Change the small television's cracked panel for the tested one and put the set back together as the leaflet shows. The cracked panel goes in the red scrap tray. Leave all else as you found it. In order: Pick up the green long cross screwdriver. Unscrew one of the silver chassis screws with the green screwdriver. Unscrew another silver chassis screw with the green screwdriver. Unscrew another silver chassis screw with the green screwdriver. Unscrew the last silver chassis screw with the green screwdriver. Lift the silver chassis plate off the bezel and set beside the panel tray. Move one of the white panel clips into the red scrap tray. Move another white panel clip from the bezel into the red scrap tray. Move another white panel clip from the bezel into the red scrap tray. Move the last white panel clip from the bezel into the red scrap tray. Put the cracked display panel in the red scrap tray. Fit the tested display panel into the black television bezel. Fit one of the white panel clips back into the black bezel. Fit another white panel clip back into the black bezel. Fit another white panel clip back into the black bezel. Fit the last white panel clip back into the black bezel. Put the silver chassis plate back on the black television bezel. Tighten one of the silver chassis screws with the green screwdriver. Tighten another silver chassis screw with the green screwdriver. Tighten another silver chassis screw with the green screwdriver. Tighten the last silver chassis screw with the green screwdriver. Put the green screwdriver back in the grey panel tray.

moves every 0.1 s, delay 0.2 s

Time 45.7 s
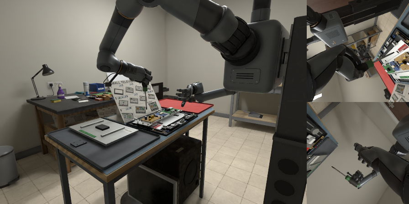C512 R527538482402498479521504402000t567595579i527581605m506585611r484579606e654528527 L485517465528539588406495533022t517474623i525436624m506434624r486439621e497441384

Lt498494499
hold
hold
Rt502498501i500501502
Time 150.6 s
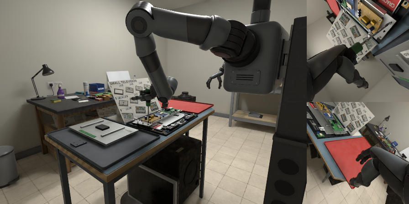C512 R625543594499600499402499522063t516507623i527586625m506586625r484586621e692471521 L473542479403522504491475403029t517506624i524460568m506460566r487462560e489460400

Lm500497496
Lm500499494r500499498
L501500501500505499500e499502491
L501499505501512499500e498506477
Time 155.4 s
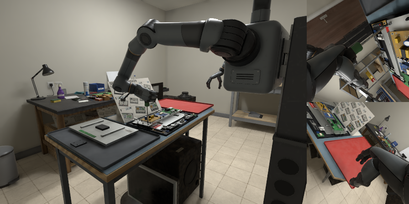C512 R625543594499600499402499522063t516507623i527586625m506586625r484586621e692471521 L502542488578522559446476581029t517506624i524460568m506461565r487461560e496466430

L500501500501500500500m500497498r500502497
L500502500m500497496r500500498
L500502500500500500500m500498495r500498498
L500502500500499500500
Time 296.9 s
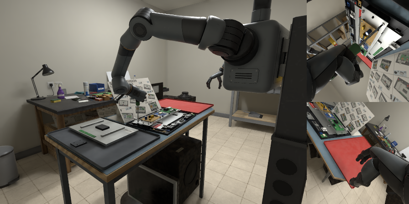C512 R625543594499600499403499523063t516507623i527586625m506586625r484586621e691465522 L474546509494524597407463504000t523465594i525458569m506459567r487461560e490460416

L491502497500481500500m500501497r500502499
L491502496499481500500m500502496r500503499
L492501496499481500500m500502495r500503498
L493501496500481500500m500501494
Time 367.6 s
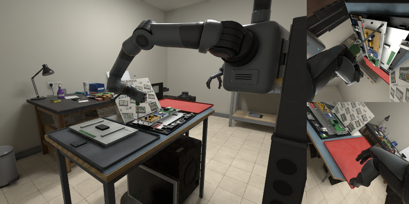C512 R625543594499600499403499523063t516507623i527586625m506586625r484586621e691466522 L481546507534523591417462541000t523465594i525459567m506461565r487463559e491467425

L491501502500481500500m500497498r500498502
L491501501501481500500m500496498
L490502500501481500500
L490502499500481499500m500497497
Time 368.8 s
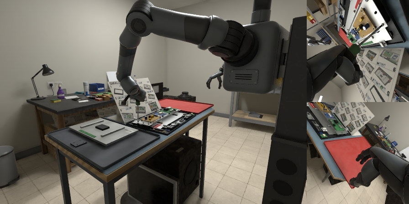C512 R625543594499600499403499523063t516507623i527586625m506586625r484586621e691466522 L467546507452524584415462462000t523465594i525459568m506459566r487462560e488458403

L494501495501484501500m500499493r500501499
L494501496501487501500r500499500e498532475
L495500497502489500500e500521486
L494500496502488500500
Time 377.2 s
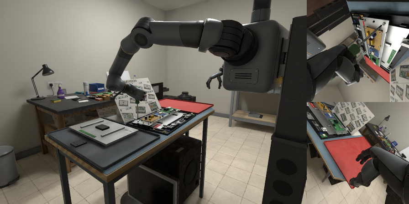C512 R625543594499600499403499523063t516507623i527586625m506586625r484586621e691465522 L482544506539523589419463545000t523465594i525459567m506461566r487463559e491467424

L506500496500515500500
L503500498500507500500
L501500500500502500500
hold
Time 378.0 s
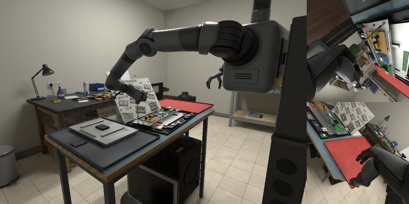C512 R625543594499600499403499523063t516507623i527586625m506586625r484586621e691465522 L486544503562523575435463566000t523465594i525459567m506461566r487463559e495473434

L500503501
L500503500500500499500
L499503500
L499503500
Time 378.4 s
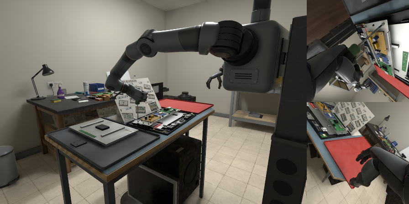C512 R625543594499600499403499523063t516507623i527586625m506586625r484586621e691465522 L486545503562523575435463566000t523465594i525459567m506461566r487463559e495474434

L500502499
L500501499
hold
Lm500498498
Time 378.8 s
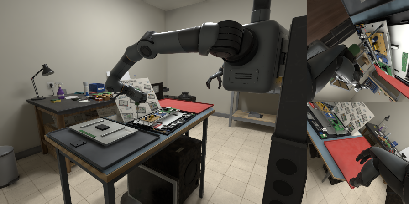C512 R625543594499600499403499523063t516507623i527586625m506586625r484586621e691465522 L486546503563522575434463566000t523465594i525459567m506461566r487463559e495476434

Lm500496498r500499501
L500500500
L499501502500495500500
L497501504500489500500m500498496
L494501504499484500500m500498495r500500499
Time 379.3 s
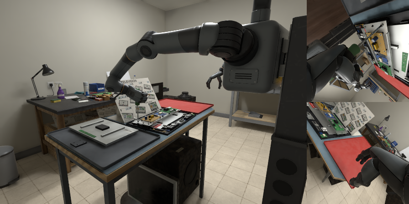C512 R625543594499600499403499523063t516507623i527586625m506586625r484586621e691465522 L486546503562522575434463566000t523465594i525459568m506460567r487462560e495476434

L492501505500482500500
L492502504500481500500
L492502504500480500500
L491502503500480500500m500500497
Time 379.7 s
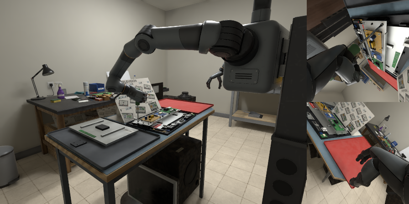C512 R625543594499600499403499523063t516507623i527586625m506586625r484586621e691465522 L483546506545523586422463551000t523465594i525459568m506460567r487462559e492470429

L491503502501481499500m500500496
L491503502501481499500m500500494
L491503501500480500500m500499493
L491502501500480500500m500499492
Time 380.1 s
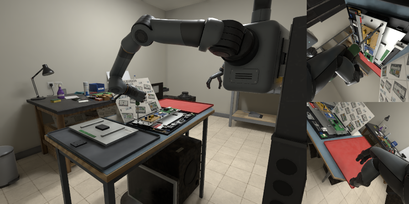C512 R625543594499600499403499522063t516507623i527586625m506586625r484586621e691465522 L478546508518523596411463526000t523465594i525459567m506460566r487463559e490464421

L490502500501481500500r500499500
L490501500501481500500
L490502499501480500500
L491502498502480500500
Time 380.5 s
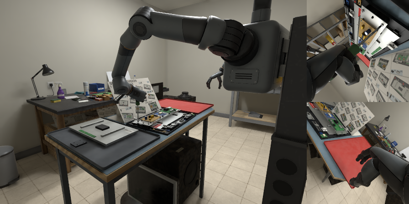C512 R625543594499600499403499522063t516507623i527586625m506586625r484586621e691465522 L473546509489524597407463499000t523465594i525459567m506461566r487463559e489459414

L491502497501481500500
L490503496501481500500
L491503496501481500500
L492502495501481500500
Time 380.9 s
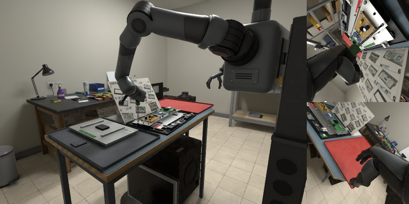C512 R625543594499600499403499522063t516507623i527586625m506586625r484586621e691465522 L468546508462524589412463472000t523465594i525459567m506461566r487463559e489457407

L492502495502481500500
L493502495501484500500
L495502495501487501500
L497501497502489501500
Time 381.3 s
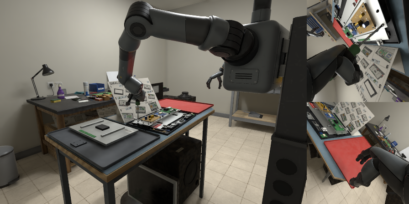C512 R625543594499600499403499523063t516507623i527586625m506586625r484586621e691465522 L464546506438524575423463448000t523465594i525459567m506461566r487463559e487463397

L497501496501489500500e500523484
L495501496501488500500m500497498e500506498
L494502496501489501500r500499501
L497502497501493501500r500499501
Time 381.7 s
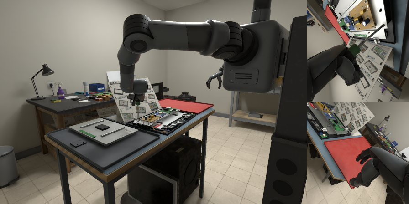C512 R625543594499600499403499523063t516507623i527586625m506586625r484586621e691465522 L462546503426524562434463435000t523465594i525459567m506461566r487463559e487474387

L499502498m500497497r500499501
Lm500498496
Lm500498495
L499502499500497500500
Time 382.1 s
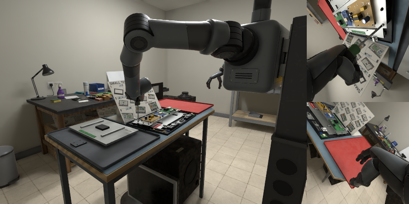C512 R625543594499600499403499522063t516507623i527586625m506586625r484586621e691465522 L460546502419523554441463428000t523465594i525459568m506460567r487462560e486472389

L498501498500492500500
L497500496501487501500
L496500494501483501500m500500497r500501499
L496501492500481501500m500499495
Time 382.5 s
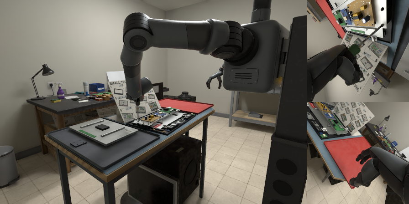C512 R625543594499600499403499523063t516507623i527586625m506586625r484586621e691465522 L460546501417524550445463425000t523465594i525459568m506460567r487462560e486471390

L496501491500480500500m500499494
L496501491500480500500m500499493e500498518
L496501491500480501500
L496501491499479501500m500499493r500499499
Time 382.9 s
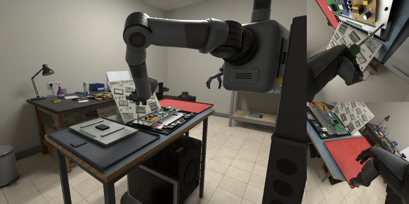C512 R625543594499600499403499523063t516507623i527586625m506586625r484586621e691465522 L458546497407524527466464413000t523465594i525459567m506460566r487463559e486470395

L497501491500479501500
L498500492500480501500
L500500491500480501500
L501500490500480501500e502505521
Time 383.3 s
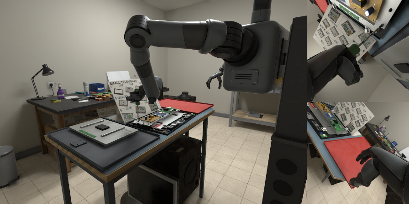C512 R625543594499600499403499523063t516507623i527586625m506586625r484586621e691466522 L456546492403524499492463407000t523465594i525459567m506461566r487463559e486470403

L502501490500479501500
L502501491500479501500
L503501491499480500500
L504501491499480501500
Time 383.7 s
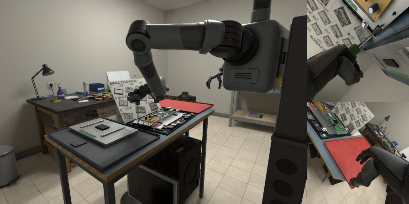C512 R625543594499600499403499523063t516507623i527586625m506586625r484586621e691465522 L457546487407523470520463409000t523465594i525459567m506461566r487463559e487472410

L504501492500480501500
L504502492500480501500e505508519
L505501492499480501500
L505501492499480500500
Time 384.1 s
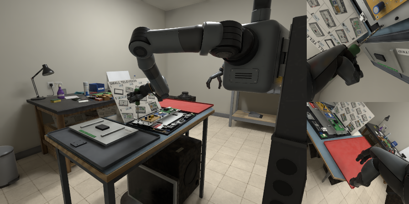C512 R625543594499600499403499522063t516507623i527586625m506586625r484586621e691465522 L459546482420524445545463419000t523465594i525459567m506461566r487463559e488476417

L505501493499480500500m500497498r500498501
L505500494499481501500m500496498r500497502
L505500495499483501500
L505501496500487501500r500497501
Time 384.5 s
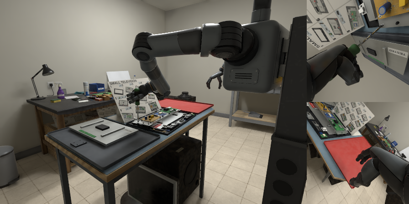C512 R625543594499600499403499523063t516507623i527586625m506586625r484586621e691465522 L462546478439524424567463435000t523465594i525459567m506461566r487463559e490480424

L503501499500493500500m500498496r500498501
Lm500499494r500499500
hold
hold
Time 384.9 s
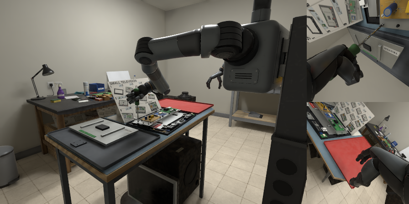C512 R625543594499600499403499523063t516507623i527586625m506586625r484586621e691465522 L464546476454524414578463449000t523465594i525458568m506459567r487461560e492483427

L499497501499502500500m500500496r500502499
L498494501500505500500m500500495
L496493503500510501500m500499494r500502498
L494495505500516501500m500499493e495487490
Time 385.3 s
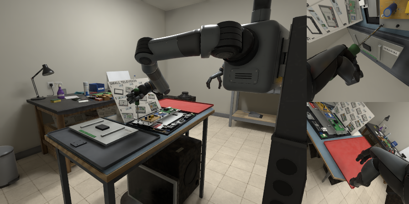C512 R625543594499600499403499523063t516507623i527586625m506586625r484586621e691465522 L464546476454523414577463448000t523465594i525459568m506460566r487462560e492483427

L494497506500519500500r500500499
L495499506500519500500r500499500
L496500507500518500500
L496500508500519499500
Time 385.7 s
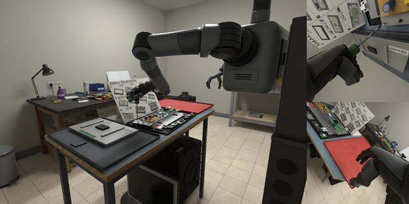C512 R625543594499600499403499523063t516507623i527586625m506586625r484586621e691466522 L461544479436522426564463433000t523465594i525459567m506461566r487464559e490478423

L495500508500519499500
L495499507501519500500
L496499508501519500500e497490484
L497499509500519500500e498490486
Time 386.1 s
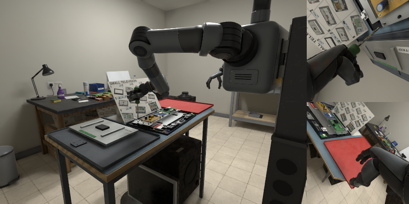C512 R625543594499600499403499523063t516507623i527586625m506586625r484586621e691466522 L458544483418523447543462418000t523465594i525459567m506461566r487463559e488475416

L498500509500519500500e498492484
L499500508500519499500
L500499508500519499500
L500499508501519500500
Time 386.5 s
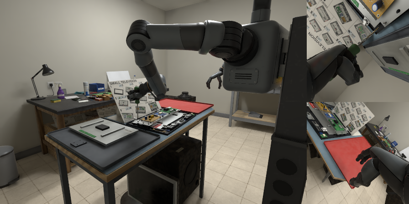C512 R625543594499600499403499522063t516507623i527586625m506586625r484586621e691465522 L457544488406522473518463409000t523465594i525459567m506461566r487463559e487471410

L500500508501519500500
L501500508500519500500
L502500508500519500500e500495484
L502500508500519499500
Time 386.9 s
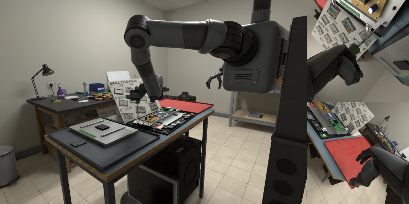C512 R625543594499600499403499522063t516507623i527586625m506586625r484586621e691466522 L456544493403523500491463407000t523465594i525459567m506461566r487463559e486469402

L502500507500519499500
L503500507500519500500
L503500507501519500500
L504499507501519499500
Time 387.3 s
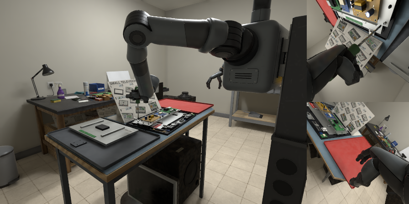C512 R625543594499600499403499523063t516507623i527586625m506586625r484586621e691465522 L458544498407523528465463414000t523465594i525459567m506461566r487463559e486468395

L504499505500517499500
L504499505500516499500
L505499505501514499500e501516487
L502500502500510500500e501510492
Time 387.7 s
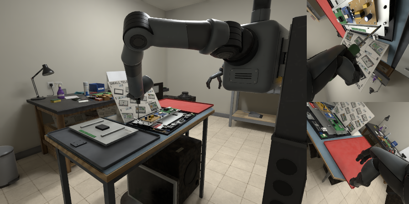C512 R625543594499600499403499523063t516507623i527586625m506586625r484586621e691465522 L460544502418523553443463427000t523465594i525459567m506461566r487463559e487472388

L501500502499507500500e500498501
L501500502499506500500e499485509
Re500500500 L502499503500507500500m500497498r500499500e499477515
L503500503500509499500m500496498r500498501e500474518
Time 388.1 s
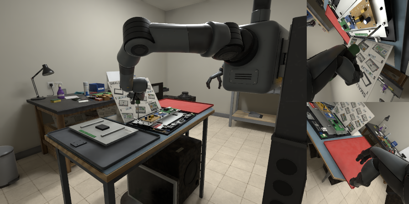C512 R624543594499600499403499523063t516507623i527586625m506586625r484586621e691466522 L462544503428522565432463437000t523465594i525459567m506461566r487463559e487475384

L505500503499513499500r500497501
L507499504499516499500
L508500503499518499500m500498496r500498499
L508500503499519500500m500498494r500500498
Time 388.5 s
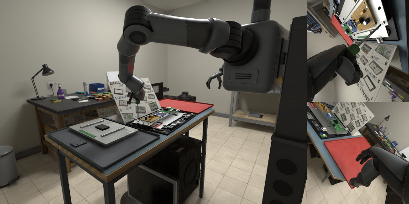C512 R625543594499600499403499523063t516507623i527586625m506586625r484586621e691465522 L464544505438522575423463448000t523465594i525459568m506460567r487462560e487465392

L508500503499519500500
L508500502500519499500
L509500502500519500500m500500497r500501499
L509500502500518500500m500500496
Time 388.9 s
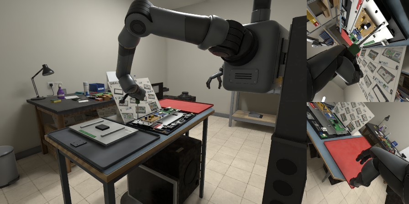C512 R625543594499600499403499523063t516507623i527586625m506586625r484586621e691465522 L468544507462523590412463472000t523465594i525458567m506460566r487462560e488458401

L509500501500518500500m500499494r500502499
L510500499500519500500
L509500499499519500500m500499493r500500499
L507500499499519500500r500499499
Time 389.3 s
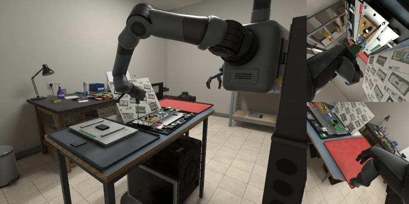C512 R625543594499600499403499523063t516507623i527586625m506586625r484586621e691465522 L473544508489522597407463498000t523465594i525459567m506461566r487463559e488459409

L507499499500519500500
L508499499500518500500
L508500497500518500500m500498498r500499501
L508500496500519500500m500496498r500498501e506511524
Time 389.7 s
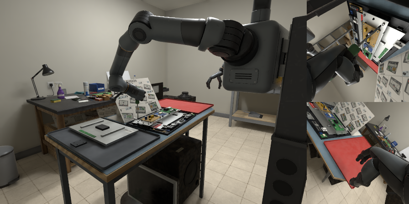C512 R625543594499600499403499523063t516507623i527586625m506586625r484586621e691465522 L478544508517523596410463525000t523465594i525459567m506461566r487463559e489463417

L508501495500519500500r500497501e508512527
L508502495500519500500r500497500
L508502495500519500500m500498496
L506500496500517500500m500499494r500499498
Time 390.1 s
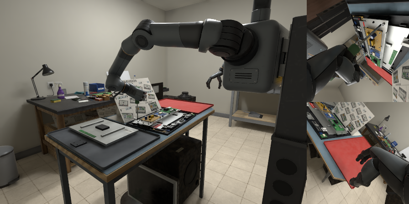C512 R624543594499600499403499522063t516507623i527586625m506586625r484586621e691465522 L482544506543523587421463549000t523465594i525459568m506460567r487462560e492468426

L504499498500510500500
hold
Lm500500497r500501499
Lm500500496r500502499
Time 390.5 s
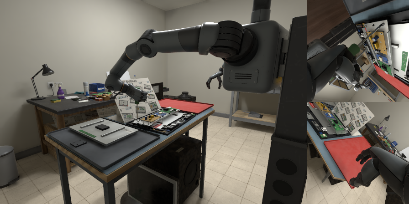C512 R625543594499600499403499523063t516507623i527586625m506586625r484586621e691465522 L486544503562523575435463566000t523465594i525459567m506460566r487461560e495474434

Lm500499495r500503498
L500500500501500499500m500499494
L501500500501500498500r500501499
L501501500m500499494r500499499
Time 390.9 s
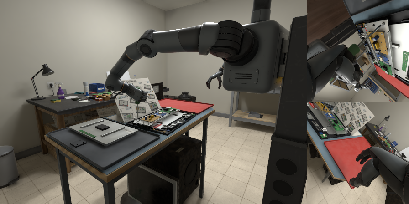C512 R625543594499600499403499523063t516507623i527586625m506586625r484586621e691465522 L486544503562523575435463566000t523465594i525459567m506461566r487463559e495474434

L500502499
L500503499
L501503500
hold
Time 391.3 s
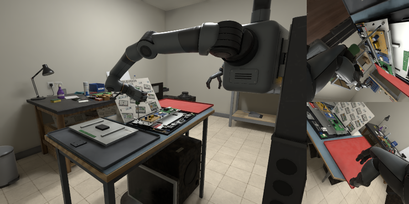C512 R625543594499600499403499523063t516507623i527586625m506586625r484586621e691465522 L486545503563521575434464566000t523465594i525459567m506461566r487464559e495476434

Lm500497498r500497501
Lr500496502
Lm500496498r500495502
L499502499m500497497
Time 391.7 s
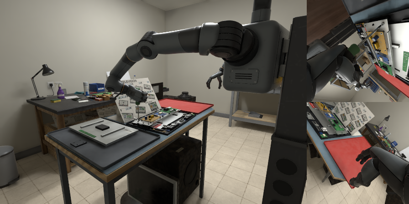C512 R625543594499600499403499523063t516507623i527586625m506586625r484586621e691465522 L486545503563522575434464566000t523465594i525459567m506461566r487464559e495476434

Lm500498495r500497500
Lm500499493r500498499
L499501499500499500500
L499500499
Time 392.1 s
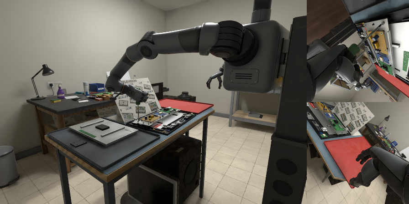C512 R625543594499600499403499523063t516507623i527586625m506586625r484586621e691465522 L486545504563522575434464566000t523465594i525458568m506459567r487461560e495476435

L498496499501498500500m500501496r500502499
L499491500501498500500m500500495r500503498
L499489501500495500500m500500493r500504497
L497488502500489500500m500499493
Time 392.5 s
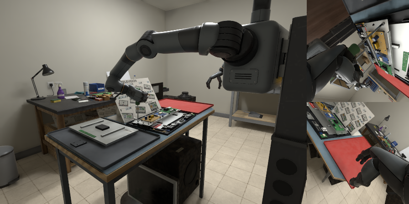C512 R624543594499600499403499523063t516507623i527586625m506586625r484586621e691465522 L486545503561521576433464564000t523465594i525458567m506460567r487462560e494475433

L493488502500484500500r500501498
L491488502500482500500r500498500
L491488501500481500500
L491488501500481500500
